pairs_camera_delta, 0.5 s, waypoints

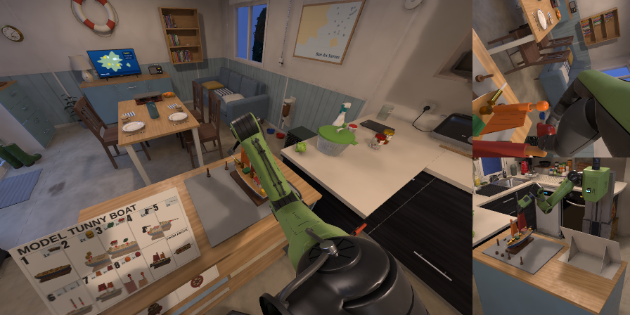R 52 -62 673, 47 40 79, -52 -59 61, 6, tips 15 31 125, 15 60 126, 7 45 63, -10 43 56. Base. Head -34 40. Camera 703, 0 -76 -64

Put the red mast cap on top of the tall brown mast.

position x=+26 y=-9 z=-8 rotation rx=+0.1 ry=+3.8 rz=+3.3 grip=-6 thumb thumb_x=+1 thumb_y=+10 thumb_z=-3 index index_x=+1 index_y=-9 index_z=-3 middle middle_x=+0 middle_y=+0 middle_z=+0 ring ring_x=+0 ring_y=-1 ring_z=+1 | base forward=+0 left=+0 turn_left=+0.0
